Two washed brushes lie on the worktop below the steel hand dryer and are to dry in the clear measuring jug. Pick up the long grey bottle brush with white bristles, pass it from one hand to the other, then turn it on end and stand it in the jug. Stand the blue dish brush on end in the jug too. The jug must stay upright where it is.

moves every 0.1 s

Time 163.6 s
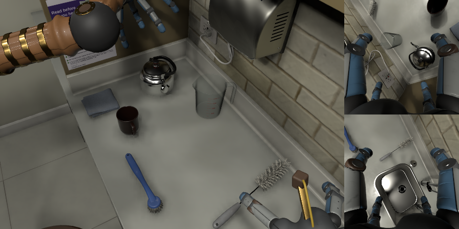C547 R556640304518583553578520441196t500390679i609500679m500609679r391500679e478636206 L478638487548585479421531447195t500610679i610500679m500390679r390500679e454587399

R498499501 L498499500
R496503505499498500500t500506500i494500500m500494500r506500500
R493511513497496499500t500512500i489500500m500489500r511500500
R490519522494493499500t500511500i489500500m500489500r511500500 L499500501
R487525529492490499500t500509500i489500500m500489500r511500500
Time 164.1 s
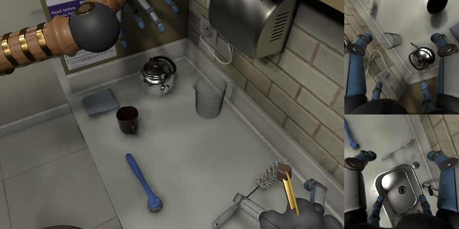C547 R553645309515585550582517445179t500401679i599500679m500599679r401500679e480637209 L478638486548585479421531447195t500610679i610500679m500390679r390500679e454587399

R484530533492489499500t500506500i489500500m500489500r511500500e515502516
R483533535491488499500t500505500i489500500m500489500r511500500
R482534535490487499500t500505500i489500500m500489500r511500500
R482535535490486499500t500507500i489500500m500489500r511500500
R483537534490486499500t500508500i489500500m500489500r511500500e519502525
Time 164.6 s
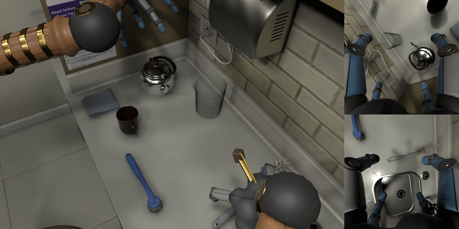C547 R544666329506593535594507467151t500412679i582500679m500582679r418500679e489639219 L478638487548585479421531447195t500610679i610500679m500390679r390500679e454587399

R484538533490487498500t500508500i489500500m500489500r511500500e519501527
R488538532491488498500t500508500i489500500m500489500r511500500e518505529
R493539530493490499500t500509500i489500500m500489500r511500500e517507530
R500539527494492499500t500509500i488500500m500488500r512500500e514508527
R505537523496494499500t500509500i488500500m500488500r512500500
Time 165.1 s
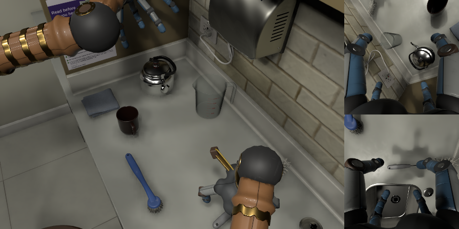C547 R541688344502598522599501485121t500425679i565500679m500565679r435500679e498641234 L478638487548585479421531447195t500610679i610500679m500390679r390500679e454587399

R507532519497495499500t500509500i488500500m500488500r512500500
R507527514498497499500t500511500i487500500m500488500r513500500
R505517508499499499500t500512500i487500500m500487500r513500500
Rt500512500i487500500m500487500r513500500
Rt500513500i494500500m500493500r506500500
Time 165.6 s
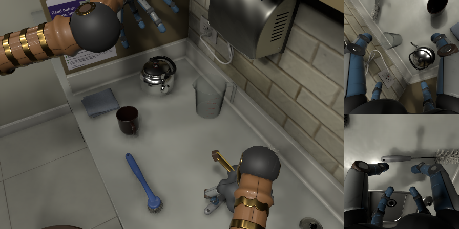C547 R544698349502598519599500489086t500442679i547500679m500547679r453500679e500646242 L478638487548585479421531447195t500610679i610500679m500390679r390500679e454586398

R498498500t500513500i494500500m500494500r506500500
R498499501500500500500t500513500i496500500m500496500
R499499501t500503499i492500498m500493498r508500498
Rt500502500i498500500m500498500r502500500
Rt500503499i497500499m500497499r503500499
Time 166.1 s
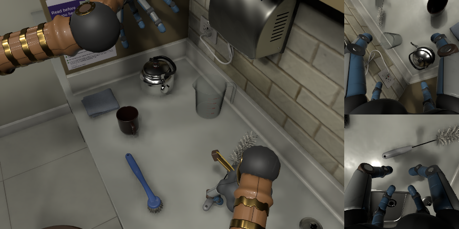C547 R544698349502598519599500489068t500454679i540500679m500541679r459500679e500646242 L478638487548585479421531447195t500610679i610500679m500390679r390500679e454587399

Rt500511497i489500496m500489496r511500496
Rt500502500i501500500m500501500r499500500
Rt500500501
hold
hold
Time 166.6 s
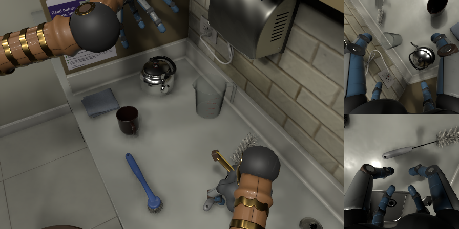C547 R544698349502598519599500489064t500458679i540500678m500541678r460500678e500646242 L478638487548585479421531447195t500610679i610500679m500390679r390500679e454587398

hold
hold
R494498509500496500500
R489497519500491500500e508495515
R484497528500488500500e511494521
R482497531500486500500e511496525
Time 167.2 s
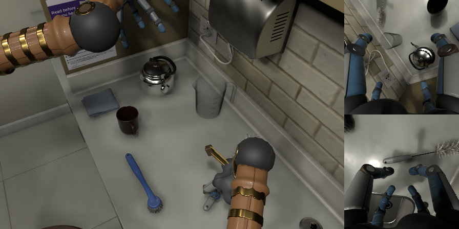C547 R540698356499598520600500500064t500458679i541500679m500542679r459500679e503644246 L478638487548585479421531447195t500610679i610500679m500390679r390500679e454587398

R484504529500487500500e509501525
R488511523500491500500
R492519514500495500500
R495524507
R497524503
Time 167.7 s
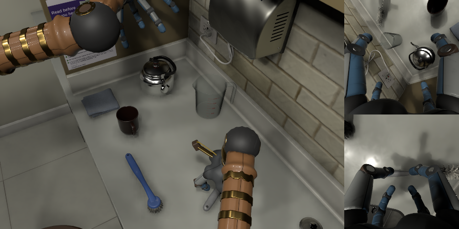C547 R535705367496598519599501515064t500458679i541500679m500542679r459500679e505648255 L478638487548585479421531447195t500610679i610500679m500390679r390500679e454586398

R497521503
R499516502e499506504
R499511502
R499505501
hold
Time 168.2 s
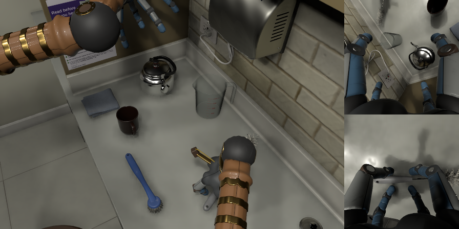C547 R535714368496598519599501515064t500458679i541500679m500542679r459500679e503651256 L478638487548585479421531447195t500610679i610500679m500390679r390500679e454586398

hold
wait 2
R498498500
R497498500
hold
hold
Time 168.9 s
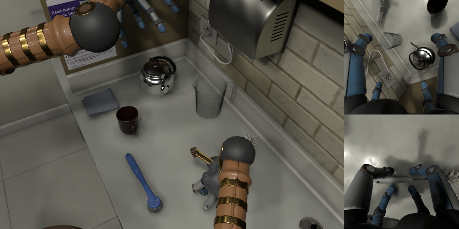C547 R534713367497598519599501515064t500458679i541500679m500542679r459500679e503651255 L478638487548585479421531447195t500610679i610500679m500390679r390500679e454586398

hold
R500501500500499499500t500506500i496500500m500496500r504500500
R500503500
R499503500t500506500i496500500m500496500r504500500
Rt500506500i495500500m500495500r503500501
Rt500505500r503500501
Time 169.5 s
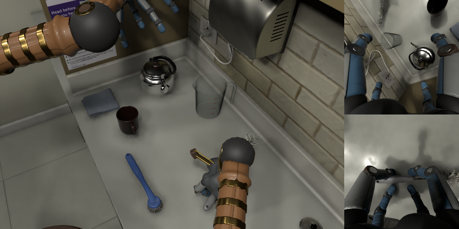C547 R535714367497598519599500516053t500465679i537500679m500537679r464500678e503652255 L478638486548585479421531447195t500610679i610500679m500390679r390500679e454586398

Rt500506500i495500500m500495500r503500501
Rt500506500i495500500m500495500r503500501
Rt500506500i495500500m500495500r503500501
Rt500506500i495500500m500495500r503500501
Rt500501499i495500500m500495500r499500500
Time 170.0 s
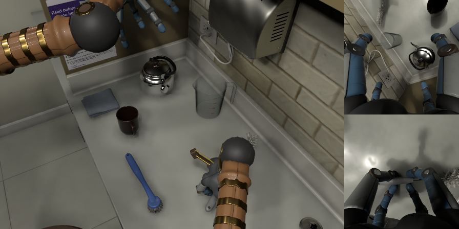C547 R535714367497598519599500516038t500473680i530500679m500530679r468500679e503652255 L478638487548585479421531447195t500610679i610500679m500390679r390500679e454587398

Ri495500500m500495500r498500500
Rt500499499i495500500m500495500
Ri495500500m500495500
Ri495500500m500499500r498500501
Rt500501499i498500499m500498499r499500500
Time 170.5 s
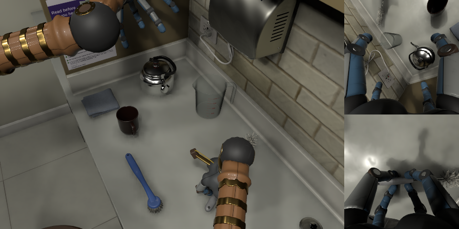C547 R535714367497598519599500516034t500472679i524500679m500525679r468500678e503652255 L478638487548585479421531447195t500610679i610500679m500390679r390500679e454587398

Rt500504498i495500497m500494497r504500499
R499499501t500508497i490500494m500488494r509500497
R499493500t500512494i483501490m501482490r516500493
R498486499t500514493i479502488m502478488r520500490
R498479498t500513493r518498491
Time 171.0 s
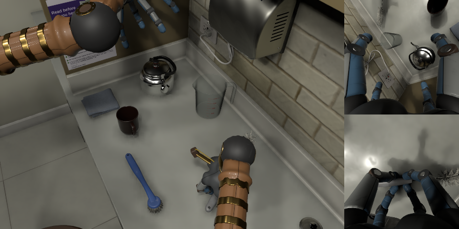C547 R535712367497598519599500516025t500477677i519497676m497521676r473503676e504651255 L479638487548585479421531447195t500610679i610500679m500390679r390500679e454587398

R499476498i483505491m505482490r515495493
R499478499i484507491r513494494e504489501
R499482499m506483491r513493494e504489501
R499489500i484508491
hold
